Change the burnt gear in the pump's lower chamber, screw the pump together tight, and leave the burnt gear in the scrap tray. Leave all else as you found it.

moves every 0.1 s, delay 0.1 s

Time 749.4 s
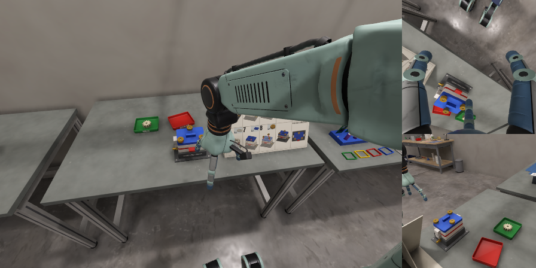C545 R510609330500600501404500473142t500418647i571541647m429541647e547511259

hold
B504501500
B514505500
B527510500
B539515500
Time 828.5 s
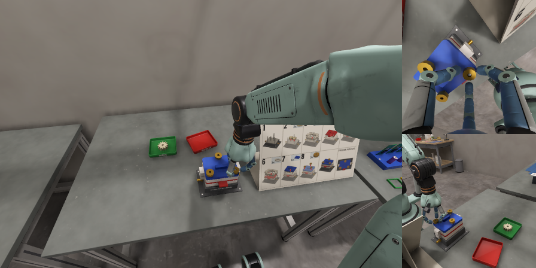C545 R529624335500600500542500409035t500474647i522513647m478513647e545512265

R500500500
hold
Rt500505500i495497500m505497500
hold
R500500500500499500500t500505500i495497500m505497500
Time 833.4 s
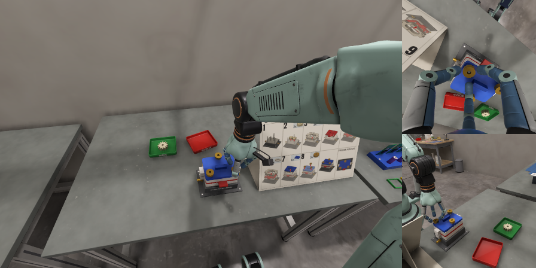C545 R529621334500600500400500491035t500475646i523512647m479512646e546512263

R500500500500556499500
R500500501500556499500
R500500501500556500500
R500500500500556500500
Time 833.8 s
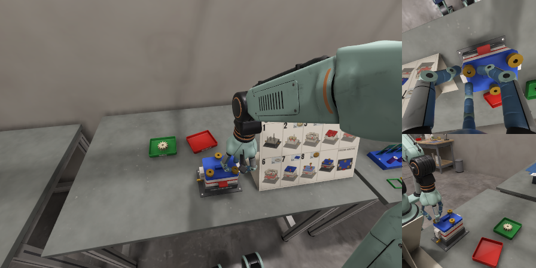C545 R529621335500600500428501570035t500475646i522513647m478512646e546512263

R500500499500557500500
R500500500500557500500
R500500500500556499500
R500500500500556499500
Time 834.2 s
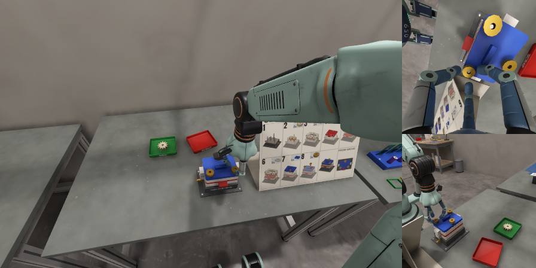C545 R529621335500600500507500600035t500475646i522513647m478512646e546512263

R500500500500556500500
R500500500501556500500
R500500500500556499500
R500500500500557500500
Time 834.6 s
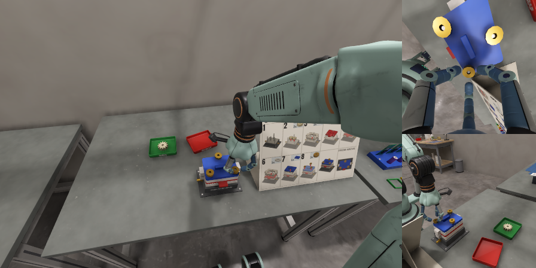C545 R529621334500600500580500559035t500475646i522513647m478512646e546512263

R500500500500556500500
R500500500500557499500
R500503500500556499500
R500506500500554500500
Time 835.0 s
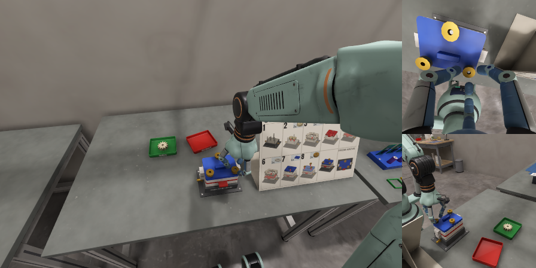C545 R529621335500600500597500478035t500475646i522513647m478512646e546512263

R500508500500546500500
R500509500500534499500
R500506500500519499500
hold
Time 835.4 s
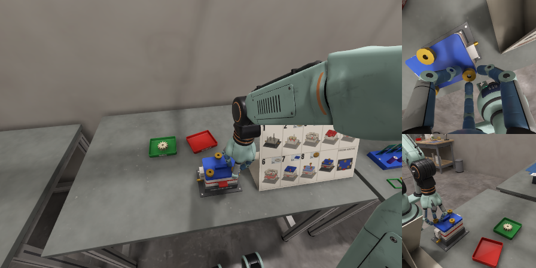C545 R529625335500600500566500425035t500475646i522513647m478512646e545512265

hold
R500500499t500505500i495497500m503498501
R499500499500499500500
R499500500500498500500t500505500i495497500m504498500
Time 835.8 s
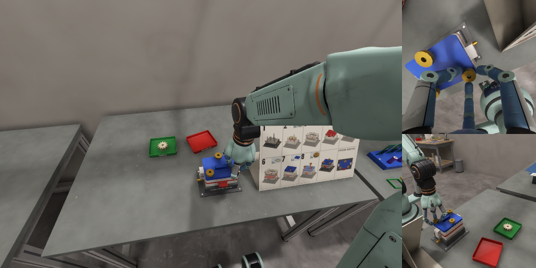C545 R529625334500600500565500424031t500477647i520512647m479512647e545512265

R500500500500497500500t500505500i495497500m505497500
R500500500500496500500t500505500i499500499m505497499
R500500500500493500500t500500499m505497500
R500501500500484501500t500504498i492495496m506497497
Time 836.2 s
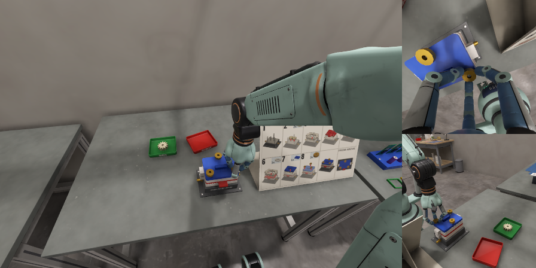C545 R529625334500600500569500427024t500481647i518511647m483510647e545512265

R500501500500474501500t500511494i484490492m514493492
R500500500500461500500t500514494i481488490m517492490
R500500500500449500500i483489491
R500500500500444501500t500515493i481488489m519491489
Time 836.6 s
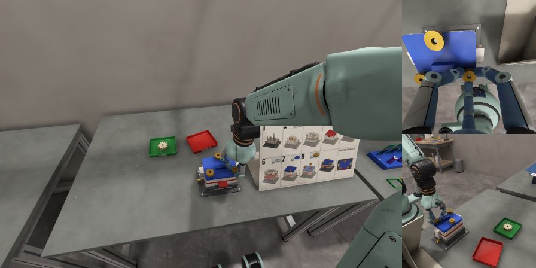C545 R529625334500600500595500468021t500482646i516510646m484509646e545512265

R500499500500442501500t500516492i479487488m521490487
R500499500500442500500t500518491i477486486m523488486
R500500500500442500500
R500499500500444501500i478486487
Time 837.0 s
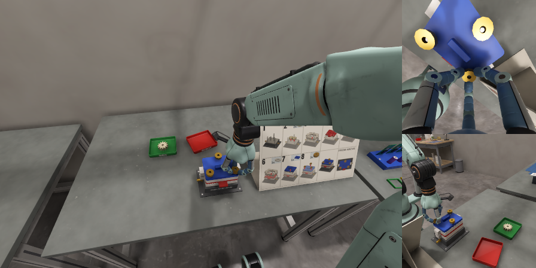C545 R529625334500600500585500553021t500482646i516509646m484508646e545512265

R500499500500443501500
R500500500500442501500
R500499500500442500500
R500499500500442500500
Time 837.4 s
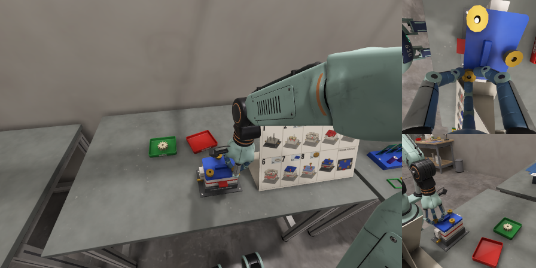C545 R529625334500600500514500599020t500482646i516509646m484508646e545512265

R500500500500442500500
R500500500500442500500i484480487m526493485
R500500501500442500500t500515492i488480489m524499488
R500500501500442500500t500517492i486479488m526498487
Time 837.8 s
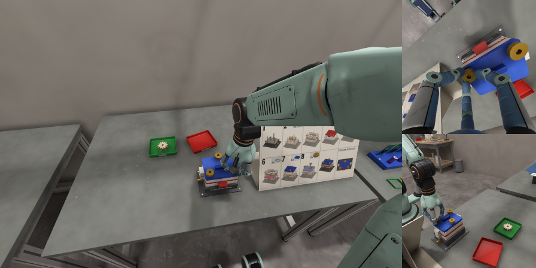C545 R529625334500600500432500574020t500482646i513513646m482504646e545512265

R499500500500443500500t500518491i483479486m526497486
R499500499500443500500
R499500499500442500500m524495487
R499500499500441500500
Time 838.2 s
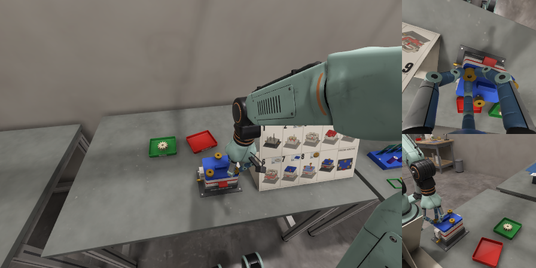C545 R529625335500600500400500495020t500482646i516511647m485507646e545512265

R499500498500441500500
R500500498500442500500
R500500498500447500500
R500500499500466500500i480479485m524496487
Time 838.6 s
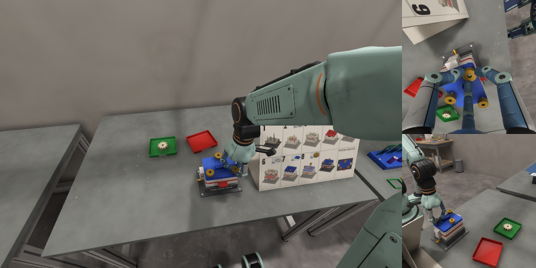C545 R529624335500600500439500420020t500482646i517510647m485507646e546512265

hold
hold
hold
R501500498500502500500t500509496i488490494m512497495
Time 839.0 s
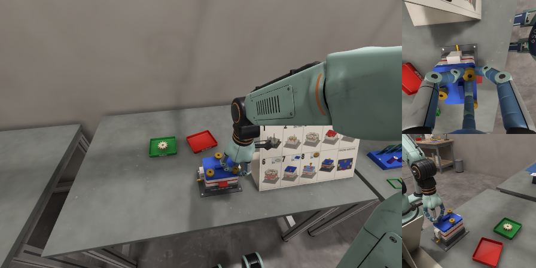C545 R529624335500600500457500410020t500482646i518509647m486508646e546512265

R501499498500504500500t500499500i499501500m500499500
R501498499500508500500t500498500i501502500m498501500
R501495499500515500500t500497500i503502500m497502500
R501492499500532500500t500495499i504503499m495504499
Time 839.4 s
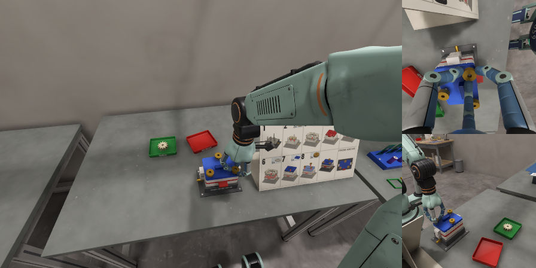C545 R529624335500600500449501414025t500479647i519510648m483509647e546512264

R500491499500548500500t500495500m495504500
R500494500499555500500t500497500i502502499m496503500
R500498501500556500500
R500500501500558500500
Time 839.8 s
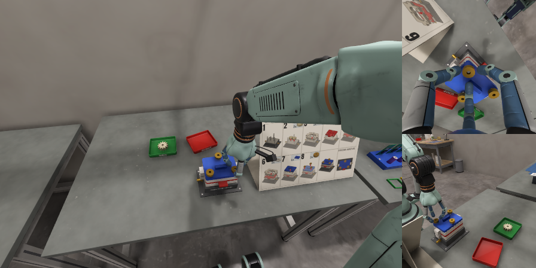C545 R529621334500600500405500470035t500475646i523513647m479513646e546512263

R500500500500555500500
R500500500500556499500i499500500
R500500500500557499500
R500500500500557500500
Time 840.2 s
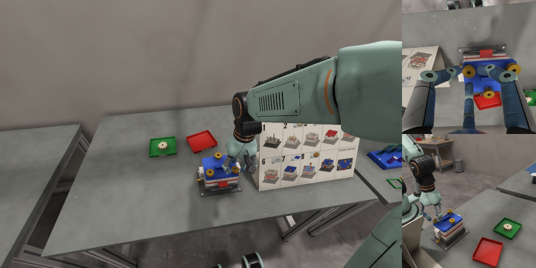C545 R529621334501600500415500552035t500475646i522513646m478513646e546512263

R500500500500557500500
R500500500500556500500
R500500500500557500500
R500500500500556500500
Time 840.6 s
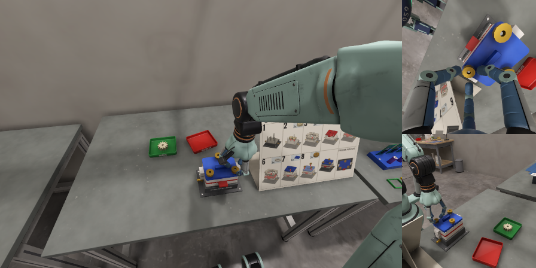C545 R529621334500600500485500599035t500475646i522513646m478513646e546512263

R500500500500557500500
R500500500500557500500
R500500500500556500500
R500500500500556499500
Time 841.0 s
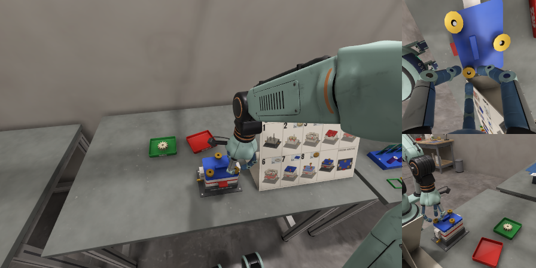C545 R529621334500600500566500575035t500475646i522513646m478513646e546512263

R500500500500556499500
R500500500500556500500
R500501499500557500500
R500503499500557499500
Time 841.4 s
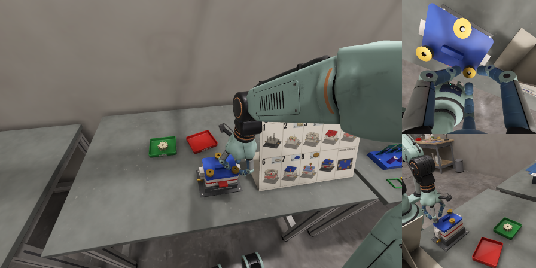C545 R529621334500600500600500499035t500475646i522513646m478513646e546512263

R500505500500555499500
R500507501500547500500
R500508500501534500500
R500506499500519499500
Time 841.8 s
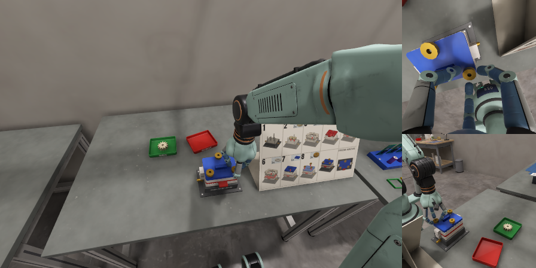C545 R529623335500600500572500431035t500475646i522513646m478513646e546512264

hold
hold
hold
R500500501t500504500i497497500m503498500
R500500501500499500500
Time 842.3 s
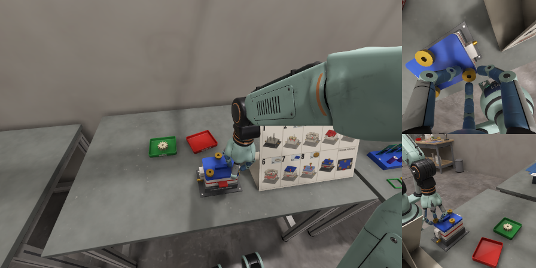C545 R529624334500600500565500424035t500475646i522513646m478513646e545512265

R500500500500498500500t500504500i496498500m503498500
R500500500500497500500t500504500i496498500m503498500
R500500500500496500500t500504500i496498500m503498500
R500500500500493500500t500504500i501500500m504498500
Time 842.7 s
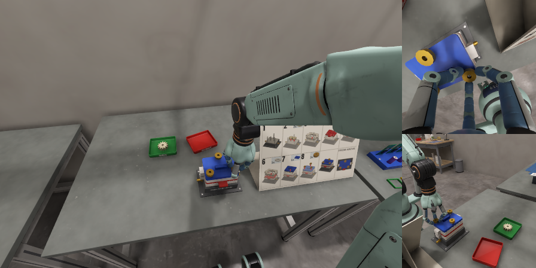C545 R529624335500600500567500426025t500480646i518511647m482511646e545512265

R500500500500484501500t500502499i496497498m504498498
R500500500500474501500t500509496i487492493m512493494
R500500500500461500500t500512494i482489490m516491491
R500500500500449500500i484490491m515492492
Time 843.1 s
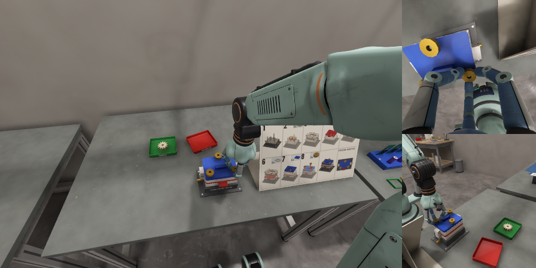C545 R529624334500600500587500450022t500482646i517510646m483509646e545512265

R500500500500443501500t500512494i484489491m516492491
R500499500500443501500t500514493i482488490m518491490
R500499500500442500500t500515492i480487488m521490488
R500500500500442500500t500516491i480486487
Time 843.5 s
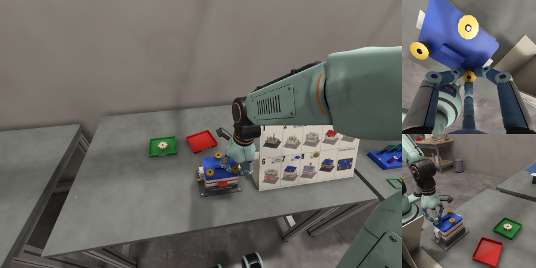C545 R529624334500600500594500533021t500482646i516510646m483509646e545512265

R500499500500443501500
R500499500500442501500
R500499500500442500500
R500499500500442500500
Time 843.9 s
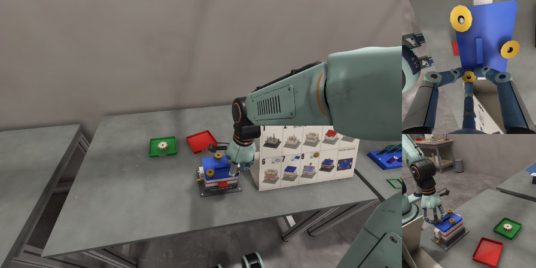C545 R529624334500600500535500594021t500482646i516510646m483509646e545512265

R500499500500442501500
R500499500500443501500
R500500500500441500500t500517492i484484489m521490488
R500499500500442500500
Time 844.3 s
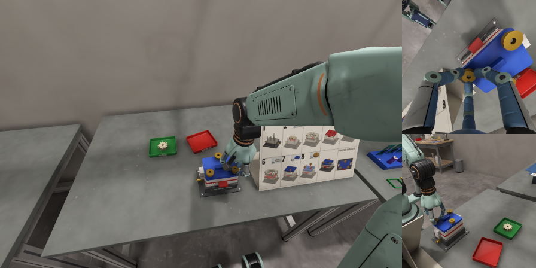C545 R529624334499600500451499587020t500482646i515510645m484509646e546512265

R500499500500442500500
R500499500500443500500
R500499500500442500500t500517491i481486487
R500500500500443500500
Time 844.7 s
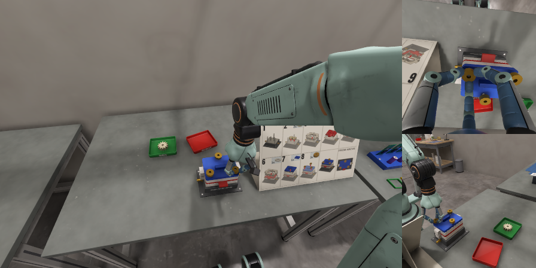C545 R529624334500600500401500516021t500481646i516509646m485509645e546512265

R500499500500442500500
R500499500500443500500
R500499500500442500500
R500500500500447500500t500515493i484486490m516492491
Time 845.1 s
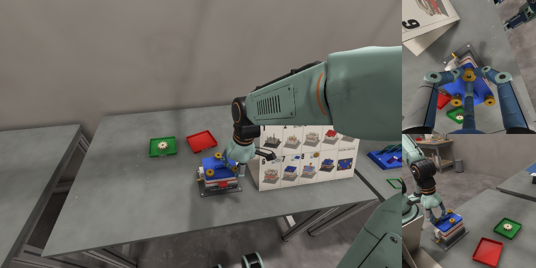C545 R529624334500600500424500435020t500482646i516510646m485509645e545512265

R500499500500466500500t500516492i482485488m518490489
Rt500517491i481485487m519489488
R500500501500498500500
Rm518488488
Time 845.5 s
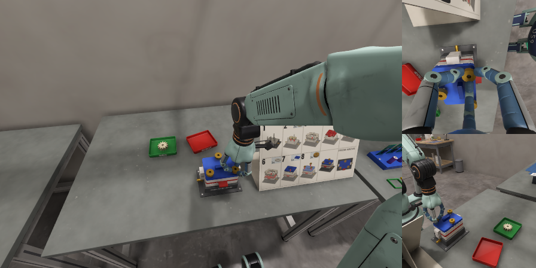C545 R529624334500600500457500410020t500482646i516509646m485510645e545512265

hold
Rt500513494i485488491m514491492
R500499500500502500500t500505498i495496498m505497498
R500499500500504500500t500499500i501500500m499501500
R500498500500508500500t500497500i502502500m497502500
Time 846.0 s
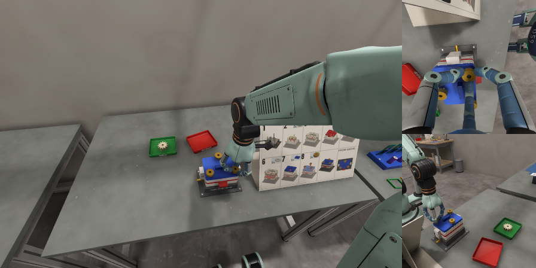C545 R529624334501600500456500410021t500481646i517509646m485510646e545512265

R501495500500515500500t500496500i503502500m497502500
R501492500500532500500
R500492500500548500500i502501500m498500500
R499495500500554500500t500498500i502501500m498500500
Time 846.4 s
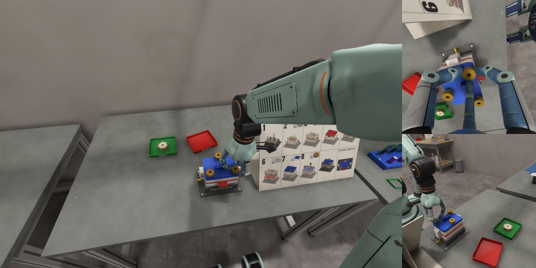C545 R529622334500600500432500426029t500477646i520511646m482512646e546512264

R500498500500556499500m497500500
R500500500500555499500i501501500
R500500500500556500500
R500500500500557500500t500499500
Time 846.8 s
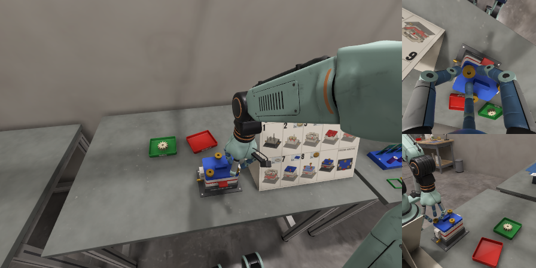C545 R529621334500600500400500501033t500476646i522512646m479512646e546512263

R500500500500557500500m499500501
R500500501500557499500
R500500500500557499500
R500500500500557500500
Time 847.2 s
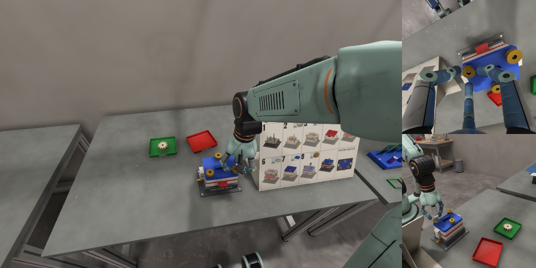C545 R529621335500600500436500577034t500475646i522513646m478512647e546512263

R500500500500557500500
R500500500500556500500
R500500500500556500500
R500500500500556499500
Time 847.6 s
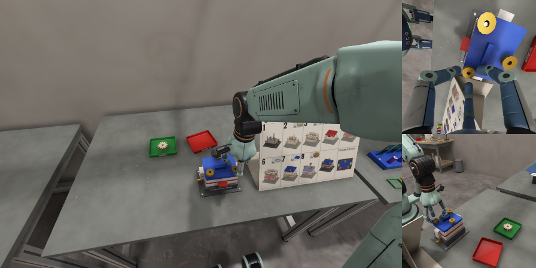C545 R529621334500600500518500598035t500475646i522513646m478512647e546512263

R500500500500556499500
R500500500500556500500
R500500500500557500500
R500500500500556499500
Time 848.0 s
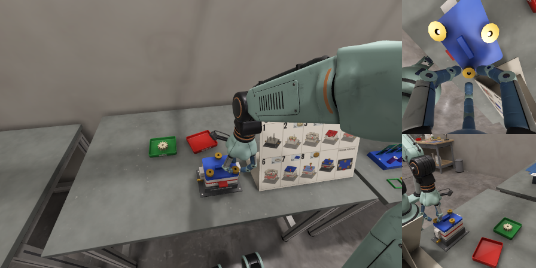C545 R529621334500600500586500551035t500475646i522513646m478512647e546512263

R500500500500556499500
R500502500501557499500
R500505500501554500500
R500507500500547500500
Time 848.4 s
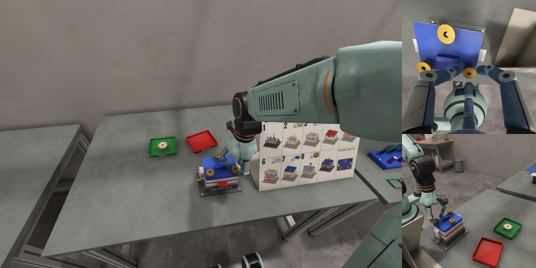C545 R529621335500600500595500468035t500475646i522513646m478512647e546512263

R500508500500535500500
R500506500500519500500
R500502499500506500500
hold
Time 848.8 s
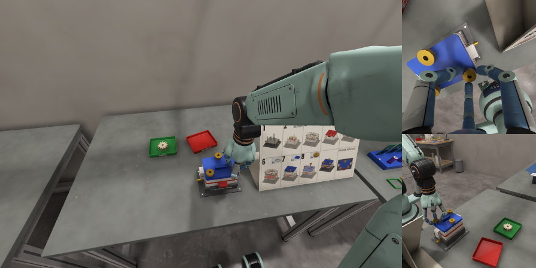C545 R529624335500600500565500424035t500475646i522513646m478512647e546512265

hold
Rt500504501i496498500m505498500
R501500501500499500500
R501500501500498500500t500504500i496498500m505497500
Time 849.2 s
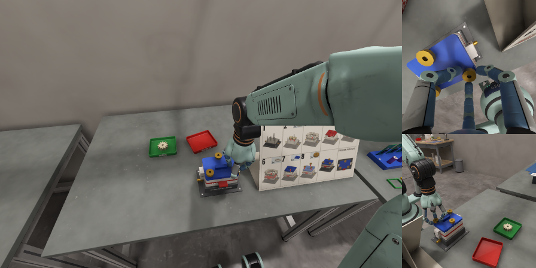C545 R529624334500600500565500424031t500476647i520512647m480512647e546512264

R500500500500497500500t500506500i496497500m505497500
R500500500500496500500t500506500i496497500m501499500
R500500500500493500500t500501500i496497500
R500500500500484500500t500506497i492495496m510494495
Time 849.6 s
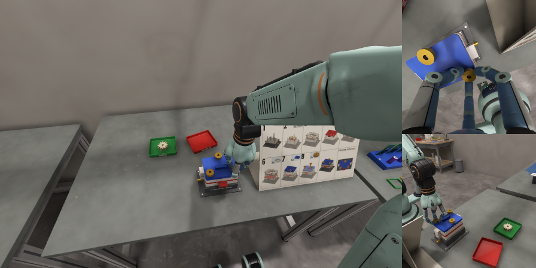C545 R529624335500600500569500428024t500481648i517510647m482510648e546512265

R500501500500474500500t500513493i485491491m519490490
R500501500500461500500t500514493i485491490m520490489
R500500500500449500500m519491490
R500499500500443500500i485490491m520491490
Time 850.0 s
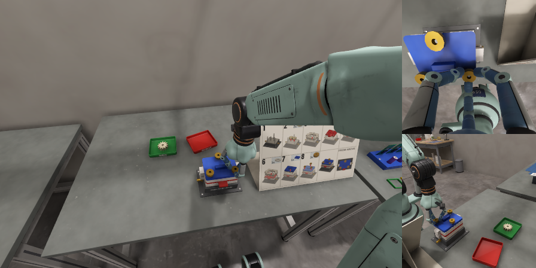C545 R529624335500600500595500469021t500482646i515510646m483508647e546512265

R500499500500443501500t500515493i482489490m522490488
R500499500500443501500t500517491i480487487m524489486
R501499500500443500500i479487487m525489485
R500499501500442500500
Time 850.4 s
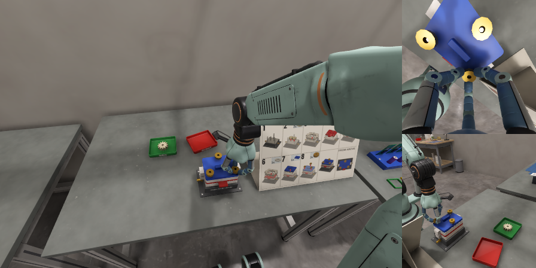C545 R529624334500600500585500552021t500482646i515510646m483508647e546512265

R500499501500442501500
R500499501500443501500
R500499501500442500500
R500499501500443500500
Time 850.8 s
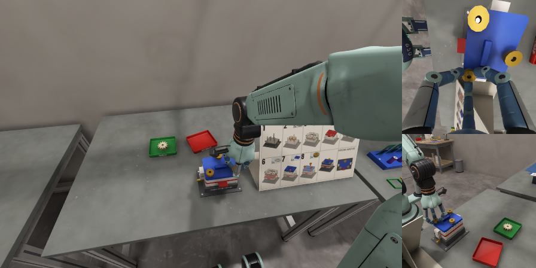C545 R529624334500600500513500599020t500482646i516509646m484508646e545512265

R500499501500443501500
R500499501500442501500
R500499501500443500500i479487486m524491486
R499499501500442500500
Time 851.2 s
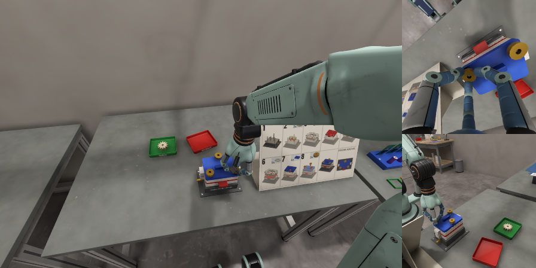C545 R530624334500600500432500574020t500482646i516509646m484508646e545512265

R499499500500442500500
R500499500500443501500
R500499500500442501500
R500499500500442500500
